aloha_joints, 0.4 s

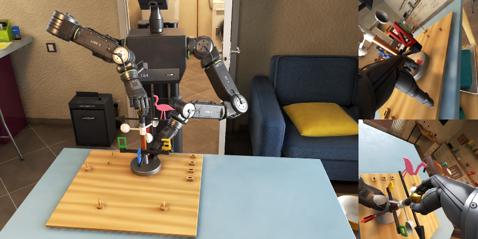R joints 130 31 -123 111 89 -45 53, 511 -51 261, -2 -2 -100, 88 48 -3, 23, tips 13 22 104, 20 58 105, 5 58 104, -8 34 52, -17 33 47. L joints 28 30 -51 117 33 -63 7, 451 12 38, 15 -7 -99, -60 79 -15, 81, tips 13 10 103, 18 -89 104, 3 -90 105, -11 -90 102, -24 -88 86. Torso joints 722. Base. Camera 1603 69 797, -88 1 -47, 3 100 -2
[0.497, 0.530, -0.886, 2.050, 0.581, -1.106, 0.123, 1.00, 0.013, 0.010, 0.103, 0.018, -0.089, 0.104, 0.003, -0.090, 0.105, -0.011, -0.090, 0.102, -0.024, -0.088, 0.086, 2.263, 0.538, -2.153, 1.940, 1.553, -0.779, 0.924, 0.28, 0.013, 0.022, 0.104, 0.020, 0.058, 0.105, 0.005, 0.058, 0.104, -0.008, 0.034, 0.052, -0.017, 0.033, 0.047, 0.722, 0.000, 0.000, 0.000]

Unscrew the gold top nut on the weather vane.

[0.502, 0.524, -0.891, 2.034, 0.590, -1.120, 0.122, 0.90, 0.013, 0.010, 0.103, 0.018, -0.089, 0.104, 0.003, -0.081, 0.107, -0.011, -0.090, 0.102, -0.024, -0.088, 0.086, 1.836, 0.615, -1.710, 1.561, 2.204, -1.091, -0.743, 0.10, 0.013, 0.034, 0.101, 0.019, 0.051, 0.104, 0.005, 0.052, 0.103, -0.008, 0.034, 0.049, -0.018, 0.034, 0.044, 0.722, 0.000, 0.000, 0.000]
